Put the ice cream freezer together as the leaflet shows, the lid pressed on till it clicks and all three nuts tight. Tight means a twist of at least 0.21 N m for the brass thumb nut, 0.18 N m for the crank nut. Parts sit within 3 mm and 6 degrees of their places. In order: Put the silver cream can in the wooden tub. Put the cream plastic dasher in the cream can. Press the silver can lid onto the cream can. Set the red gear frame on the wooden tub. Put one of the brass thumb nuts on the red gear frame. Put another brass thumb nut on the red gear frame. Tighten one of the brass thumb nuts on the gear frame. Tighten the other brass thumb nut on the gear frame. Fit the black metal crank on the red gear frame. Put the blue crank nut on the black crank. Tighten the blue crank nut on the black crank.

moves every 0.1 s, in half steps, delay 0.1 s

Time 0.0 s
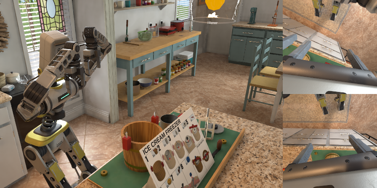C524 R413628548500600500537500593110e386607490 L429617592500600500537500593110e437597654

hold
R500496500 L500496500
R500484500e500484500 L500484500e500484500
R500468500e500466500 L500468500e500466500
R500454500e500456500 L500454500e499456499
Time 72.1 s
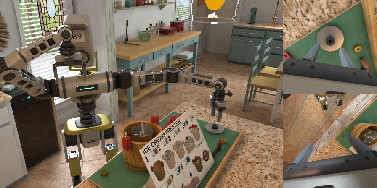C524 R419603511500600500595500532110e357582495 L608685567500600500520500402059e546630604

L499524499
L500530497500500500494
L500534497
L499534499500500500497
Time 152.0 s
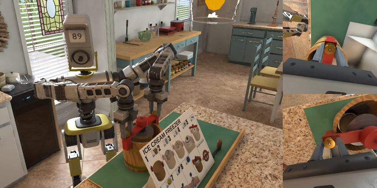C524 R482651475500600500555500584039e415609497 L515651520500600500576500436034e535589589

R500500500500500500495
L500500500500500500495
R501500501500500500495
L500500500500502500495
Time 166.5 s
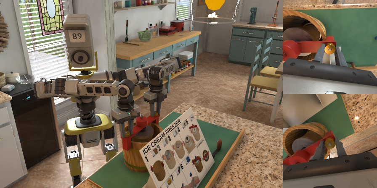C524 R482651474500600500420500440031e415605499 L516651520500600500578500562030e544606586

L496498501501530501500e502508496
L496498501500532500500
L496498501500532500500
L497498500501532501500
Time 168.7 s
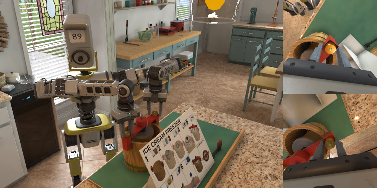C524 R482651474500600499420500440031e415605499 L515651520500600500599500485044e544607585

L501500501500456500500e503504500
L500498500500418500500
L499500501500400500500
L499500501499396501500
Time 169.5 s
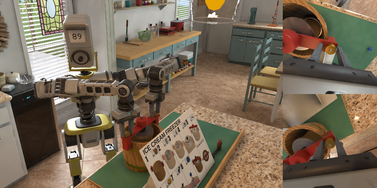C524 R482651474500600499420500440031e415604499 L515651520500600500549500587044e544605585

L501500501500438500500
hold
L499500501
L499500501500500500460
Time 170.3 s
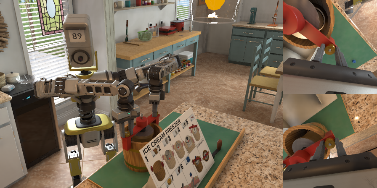C524 R482651474500600499420500440031e415604499 L515651520500600501514499599031e543604586

L500500497500502500490
L500500497500504500500
L500500497500514500500e502508496
L500500497500528500500
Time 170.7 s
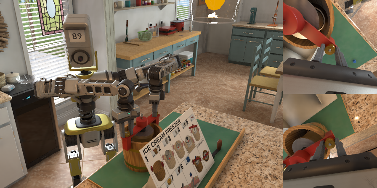C524 R482651474500600499420500440031e415604499 L515651520500600500516500599031e543604586

L500500497500534500500
L500500497500536500500
L500500497499536501500
L500500497499536501500
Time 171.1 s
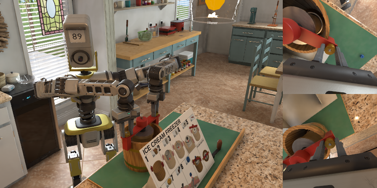C524 R482651474500600499420500440031e415604499 L515651520500600501537500593031e543605586

L500500497500536500500
L500500497499536499500
L500500497497536500500
L500500497499536501500
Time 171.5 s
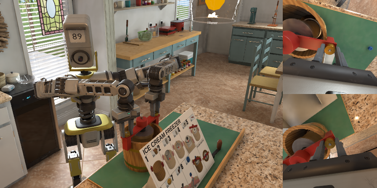C524 R482651474500600499420500440031e415604499 L515651521500600500562500578031e544605586

L500500497500536500500
L500500497500536500500
L500500497500536500500
L500500497500534500500e503508497
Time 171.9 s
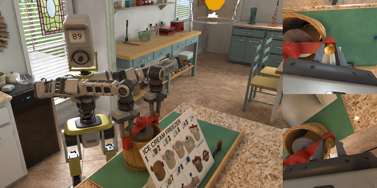C524 R482651474500600499420500440031e415604499 L515651521500600501581500559031e544606586

L500500497499534501500
L500500497499536501500
L499500496499536501500
L499500496499536501500
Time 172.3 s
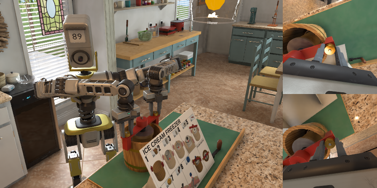C524 R482651474500600499420500441031e415604499 L515651521500600501592500540031e544607585

L499500496499536501500
L499500496499536501500
L499500496499536501500
L499500496499536501500
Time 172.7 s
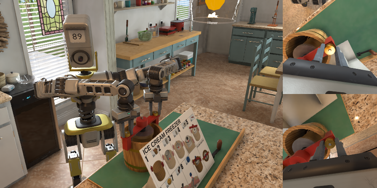C524 R482651474500600499420500441031e415604499 L515651520500600501599500511031e544607585

L499500496499536501500
L499500496499534501500
L499500496497522500500
hold
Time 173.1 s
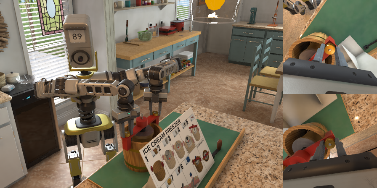C524 R482651474500600499420500441031e415604499 L516651520500600501599500487031e544607585

hold
R500500503501514499500 L499500499
R500500503501530499500
R501500501500538500500
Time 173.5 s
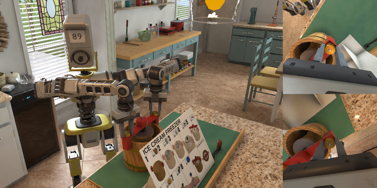C524 R482651474500600500417500444032e415604499 L515651520500600500599500486031e544607585

R501500501500538500500
R501500501501538499500
R501500501500538500500
R501500501500538500500
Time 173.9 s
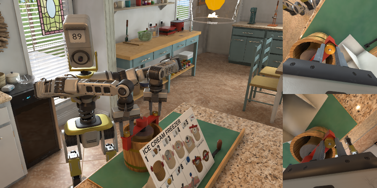C524 R482651474500600500404500472031e414604499 L515651520500600500599500486031e544607585

R501500501500536500500
R500500500500536500500
R501500499500536500500
R501500499500524500500
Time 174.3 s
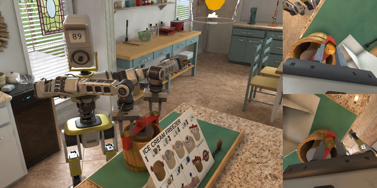C524 R482651475500600500400500495032e415603499 L515651520500600500599500486031e544607585

hold
hold
R500500500500502500514 L499500499500500500515
R500500500500500500513 L499500499500500500513
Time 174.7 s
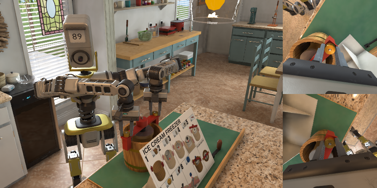C524 R482651474500600500400500505031e415603499 L515651520500600500599500486031e544607585

hold
hold
hold
hold
R500488500 L501486501
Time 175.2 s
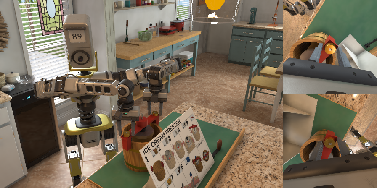C524 R482651474500600500400500505044e415603500 L515651520500600500599500486044e544607585

R500476500500500500506 L503470503500500500504e499498499
R497464500 L508456506
R492458499500500500503 L518452511500498500500
R485460498 L535464515499490499500
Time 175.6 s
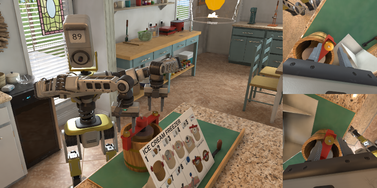C524 R482645474500600500400500505050e416602501 L517644521500600500599500486048e544606585

R478468496 L550482520499480499500
R469476495 L559496525499476499500
R462482493500500500504 L565502528499476499500
R456484493 L566504527499478499500
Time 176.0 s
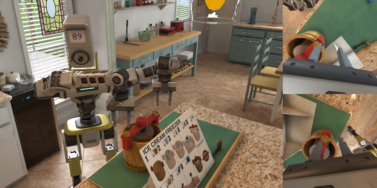C524 R476639474500600500400500505049e411598500 L528641526501600499600499500048e544609591

R454488496500500500505 L566504527497478497500
R454490496 L566504527497476497500
R452488494e449476484 L568506525497476497500
R454488496 L567512521497476497500
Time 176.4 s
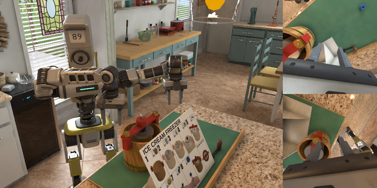C524 R466636472500600499400500505055e399593495 L542641532502600497598498518048e545615598

R454488496501500499504 L564516515497476497500
R454490496 L565524507497476497500
R452488494501500501500 L564530497495478497500
R452490497 L564536491493478495500
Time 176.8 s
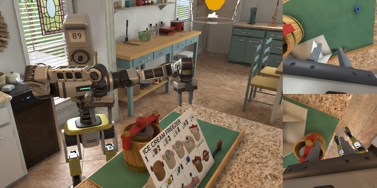C524 R457634471501600500400501505059e388589492 L555645534504600496594497534048e546620602

R453492499500498500503 L566536490493476495500
R453494501500494500500 L564536488495476497500
R450494504500490500500 L562536485495476497500
R450496507501486501500 L559536485493476495500e504506489
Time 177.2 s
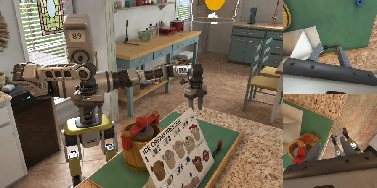C524 R447632471501600500400501503062e377587490 L569653532508599492587497550048e546621602

R453496507501486501503 L556538485493478495500
R454494509500488500500 L554544482495482497500
R454492509500488500500 L550546478495486497500
R451494508501488501500 L544552474496490498500
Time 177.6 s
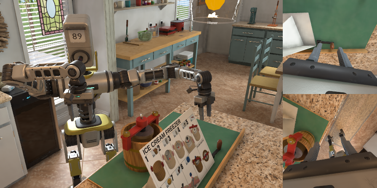C524 R435631473501600500400501492065e366587490 L583663529512599490577498564048e546621599

R448498508501488501503 L540556473496490498500e500482470
R450498507500488500500 L541556474496490498500
R453496507500488500500 L540550475495490497500e500484460
R460496509500488500500e461500510 L535546479496492498500
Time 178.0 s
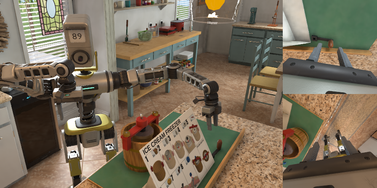C524 R424630475501600500401501483068e356588491 L592675523513598488571499570048e547618592

R467498508501490501500 L528538483496494498500
R476500506501494501500 L519530488496496498500e499494474
R483500502500496500505 L513520491
R490498501 L509506495499498499500
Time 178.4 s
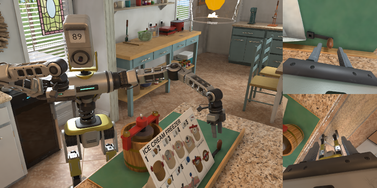C524 R417630476500600500403500477069e349589492 L598683520515598486568500573048e546617585

R497500500500500500496 L501502499
hold
R500500500
hold
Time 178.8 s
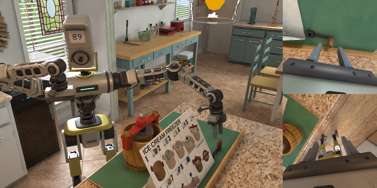C524 R417629476500600500403500476069e348589493 L599683520515598486568500574048e546616583

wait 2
L501508499
L504516496500500500503
L506524495
L507530496500500500497e500498479
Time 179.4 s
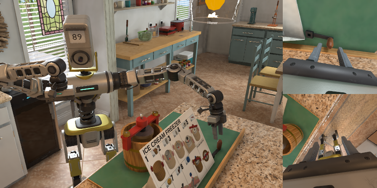C524 R417629476500600500403500476069e348589493 L599685520515598486568500574049e546617582

L509532495
L509532495500500500493
L507532496
L506530498e497506481
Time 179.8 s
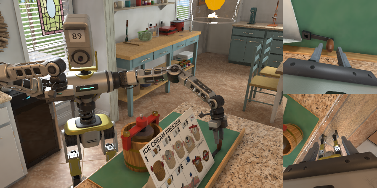C524 R417629476500600500403500476069e347589492 L601691518515598486568500574042e546618578

L503528497
L501520499499500499497e498498486
L500512500
hold
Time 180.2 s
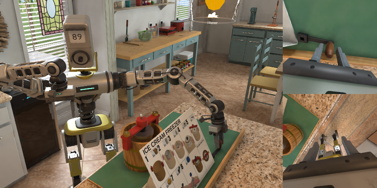C524 R417629476500600500403500476069e348589493 L602698518515598486568500574040e546619574

hold
hold
L500500500500500500460
hold
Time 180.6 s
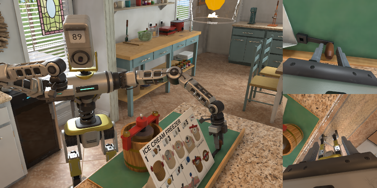C524 R417629476500600500403500476069e348589493 L601698518516598486568500574027e546619574

hold
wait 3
Re500492497 L501494504
L501488507
L501486507
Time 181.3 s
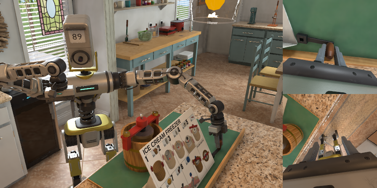C524 R417629476500600500403500476069e347588492 L602697518516598486568500574025e546618574

L501486507
L502482506
L501480507
L499480508
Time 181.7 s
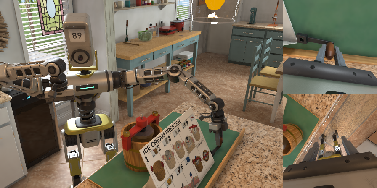C524 R417629476500600500403500476069e347588492 L602694520516598486568500574025e546616576

R500500500 L501482510
L501484510
L501486507
L500492503
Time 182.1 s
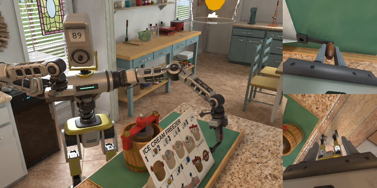C524 R417629476500600500403500476069e347588492 L602691522516598486568500574025e546614579

hold
hold
L500498500
L499496501500498500500
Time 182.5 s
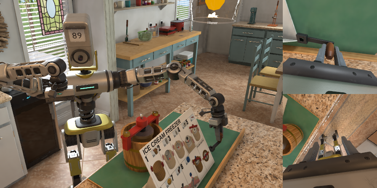C524 R417629476500600500403500476069e347588492 L602690522516598486568500574025e546614579

L491488511500492500500
L482478522500484500500
L470466535500476500500
L461456543501470501500e497492575
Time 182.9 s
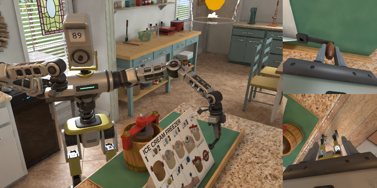C524 R417629476500600500403500476069e347588492 L599686525517598487561500579025e546612584

L453456544500468503500
L454460541501468501500e497528575
L457464533500474500500
L462470526500478500500e497538542
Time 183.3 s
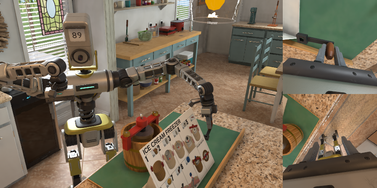C524 R417629476500600500403500476069e347588492 L590677534519598491541500591025e545614600

L465474521501482501500e494514529
L465470521503482500500e490478522
L452462527501476501500
L440456535500470500500
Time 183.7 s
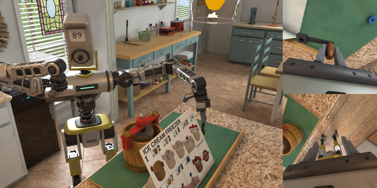C524 R417629476500600500403500476069e347588492 L582670539521598495528500596025e544617608

L434452537500468500500
L434450534501468501500
L433450527500468503500
L431452521500468503500
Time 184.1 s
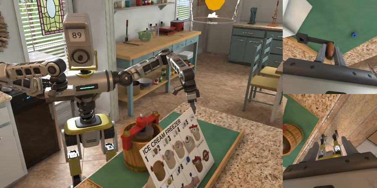C524 R417629476500600500403500476069e347588492 L569661546522598499507500600025e537603615

L430454514501470501500
L428456503500472500500
L427456493500474500500e485464489
L426454483501474501500
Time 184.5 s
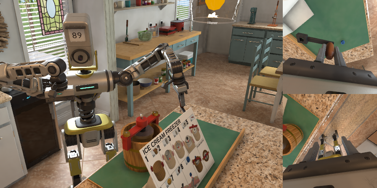C524 R417629476500600500403500476069e347588492 L552650549521598504481500598025e533596618

L425454476500474503500
L424454474499474501500e475446466
L422454475499474501500
L422454475499474501500
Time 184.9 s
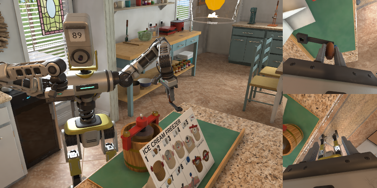C524 R417629476500600500403500476069e347588492 L536640544520598508462500592025e528585612

L424460471499474501500e473456460
L424466468499474501500e486470454
L424472463501476501500e495478446
L425480460501478501500e498484438
